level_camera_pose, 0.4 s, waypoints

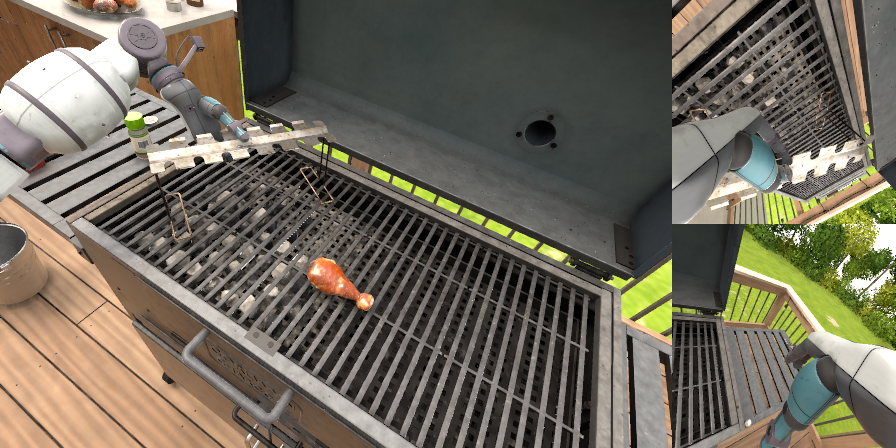R 409 250 -34, 0 100 0, 97 0 24, 119, tips 21 -13 152, 30 130 154, 6 130 155. L -144 409 593, 84 0 -55, 0 -100 0, 0, tips 21 -47 152, 28 -67 154, 6 -68 154. Camera 652, 9 73 68, 99 -12 0
R602562241500600500597500524119t500500500i500500500m500500500 L464602398584500445500400500000t500500500i500500500m500500500

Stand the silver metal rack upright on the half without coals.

L464587398584500445500400500000t503473489i500517492m500508496
